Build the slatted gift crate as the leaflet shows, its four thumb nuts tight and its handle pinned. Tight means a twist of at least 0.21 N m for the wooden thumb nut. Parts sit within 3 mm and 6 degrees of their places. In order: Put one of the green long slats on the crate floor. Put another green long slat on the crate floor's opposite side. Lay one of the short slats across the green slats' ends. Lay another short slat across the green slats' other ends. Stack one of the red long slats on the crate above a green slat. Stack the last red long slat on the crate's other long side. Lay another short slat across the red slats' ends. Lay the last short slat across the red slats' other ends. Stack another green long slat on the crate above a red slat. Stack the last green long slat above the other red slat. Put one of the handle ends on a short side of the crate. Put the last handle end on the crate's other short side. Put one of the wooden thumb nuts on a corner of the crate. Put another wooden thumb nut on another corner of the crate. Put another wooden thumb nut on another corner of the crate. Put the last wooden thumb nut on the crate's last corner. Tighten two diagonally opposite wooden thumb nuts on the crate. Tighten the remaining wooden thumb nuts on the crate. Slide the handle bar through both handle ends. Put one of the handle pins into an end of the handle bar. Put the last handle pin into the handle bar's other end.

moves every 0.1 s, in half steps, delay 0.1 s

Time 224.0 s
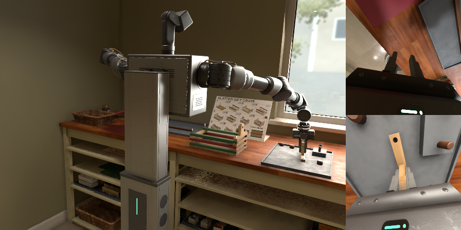C511 R686621621506600497591493459014e632528592 L445578724500600500598500521033e392493701

hold
R498476499
R497450501
R493414503
R484394506
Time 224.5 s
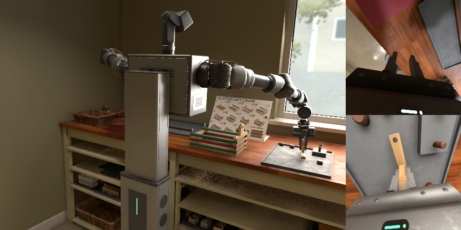C511 R686615621507600497591493459014e634524589 L446578724500600500598500521033e392493701

R467382514
R449386519501502503500
R428398524
R415412527e503426471
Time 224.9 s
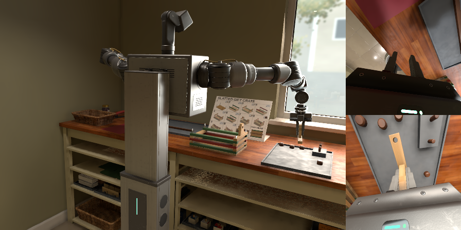C511 R681596623507600498591493459014e638508581 L445578724500600500598500521033e392493701

R400430534499502502500e496430485
R391442538501504503500e490436501
R385454546501504503500e484444516
R382464551499504504500e481456528
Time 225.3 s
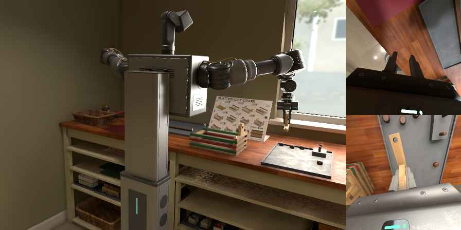C511 R661580630506600498590494457014e638495576 L445578724500600500598500521033e392493701

R384476552e480468537
R386486549499504504500e477470542
R384492548501504503500e474474545
R381494545501504503500e474482550
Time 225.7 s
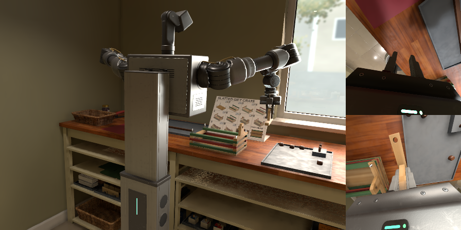C511 R639576640504600498589495455014e634488583 L445578724500600500598500521033e392493701

R377496543
R380496543501502503500
R379496544501504503500e460486564
R377494548501504503500e448476571
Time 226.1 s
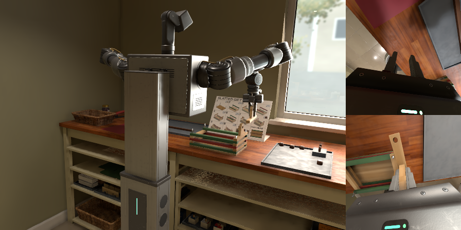C511 R618575648504600499588496453014e629485593 L445578724500600500598500521033e392493701

R380494547501504503500e443476570
R383496542
R386496542501502503500
R387498543501502503500
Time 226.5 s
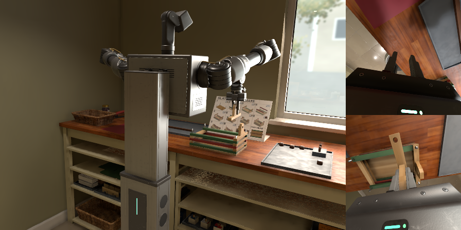C511 R595574657502600499587497451014e619481606 L445578724500600500598500521033e392493701

R384502548502504501500
R378506553502504501500
R376514552502504501500
R381520548e415518566
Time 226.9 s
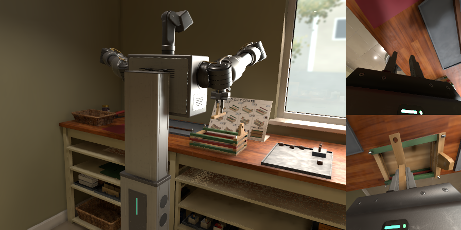C511 R569575667501600499586498449014e605483620 L446577724500600500598500521033e392493701

R388532546502504504500e417526560
R397546542
R423560533
R448568521
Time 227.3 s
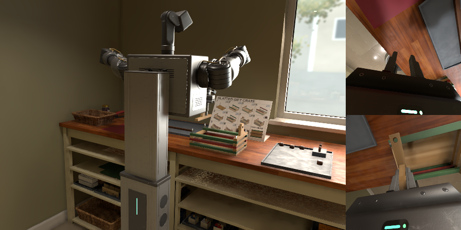C511 R548582676500600500585500447014e589488633 L445578724500600500598500521033e392493701

R476554511
R494534501
R506514499
R504508498
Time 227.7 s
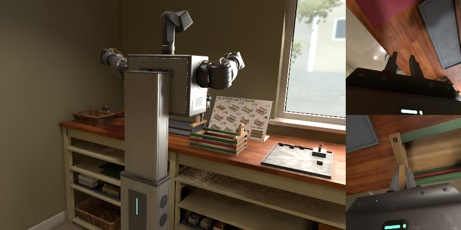C511 R543591678500600500585500447014e582496638 L445578724500600500598500521033e392493701

hold
R500500500
hold
hold
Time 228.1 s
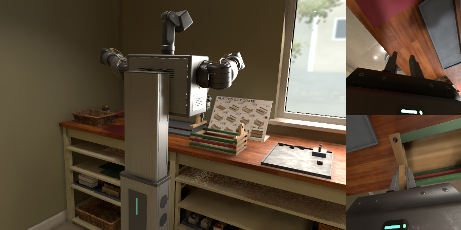C511 R544592678500600500585500447014e583497638 L445578724500600500598500521033e392493701

hold
hold
hold
hold
R501500498
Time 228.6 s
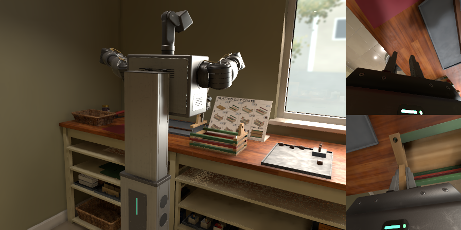C511 R544592678500600500585500447014e583497638 L445578724500600500598500521033e392493701

hold
hold
hold
R499510497
R498520496
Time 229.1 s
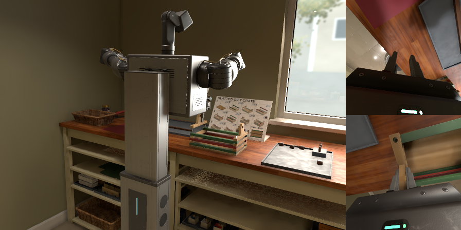C511 R544592678500600500585500447014e583497637 L445578724500600500598500521033e392493701

R498518496
hold
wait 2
R500500500
R501502503
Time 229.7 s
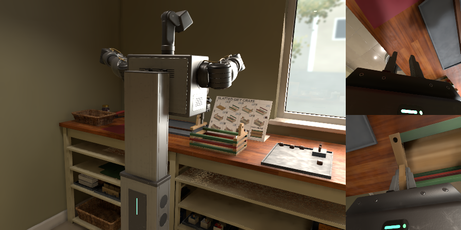C511 R544595677500600500585500447014e583499638 L445578724500600500598500521033e392493701

R502514501
R501526498
R502524497
hold
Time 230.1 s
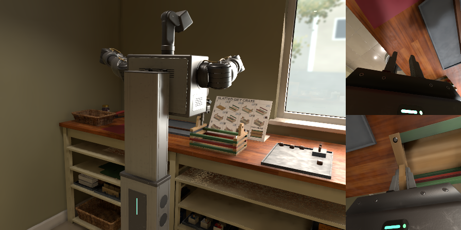C511 R544598677500600500585500447014e583501638 L445578724500600500598500521033e392493701

hold
hold
R500508500
R502518501
